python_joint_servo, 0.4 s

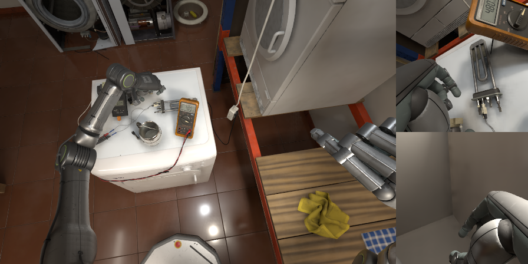R joints 76 17 98 97 -65 -44, 578 60 663, 30 88 -36, -51 47 72, 14, tips 18 33 148, 18 79 149, 7 52 88, -12 48 78, -25 47 71. L joints 31 56 77 57 -82 -29, 673 636 110, -7 23 -97, -91 37 16, 40, tips 18 -16 139, 18 -95 140, 8 -52 88, -12 -48 78, -25 -47 71. Torso joints 751. Camera 372 153 965, 31 22 -93, 59 -81 1
right.servo_j([1.326, 0.300, 1.718, 1.691, -1.136, -0.773])
right.gripper.move(0.014)
right.move_thumb(0.018, 0.033, 0.148)
right.move_index(0.018, 0.079, 0.149)
right.move_middle(0.007, 0.052, 0.088)
right.move_ring(-0.012, 0.048, 0.078)
right.move_little(-0.025, 0.047, 0.071)
left.servo_j([0.534, 0.980, 1.337, 0.988, -1.431, -0.498])
left.gripper.move(0.040)
left.move_thumb(0.018, -0.016, 0.139)
left.move_index(0.018, -0.095, 0.140)
left.move_middle(0.008, -0.052, 0.088)
left.move_ring(-0.012, -0.048, 0.078)
left.move_little(-0.025, -0.047, 0.071)
torso.move(0.751)

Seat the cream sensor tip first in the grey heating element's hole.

right.move_thumb(0.018, 0.034, 0.148)
right.move_index(0.018, 0.078, 0.149)
right.move_middle(0.008, 0.052, 0.088)
right.move_little(-0.026, 0.046, 0.070)
left.servo_j([0.604, 0.962, 1.085, 1.234, -1.446, -0.917])
left.move_thumb(0.017, -0.017, 0.139)
left.move_index(0.018, -0.094, 0.139)
left.move_middle(0.007, -0.052, 0.088)
left.move_little(-0.026, -0.047, 0.070)
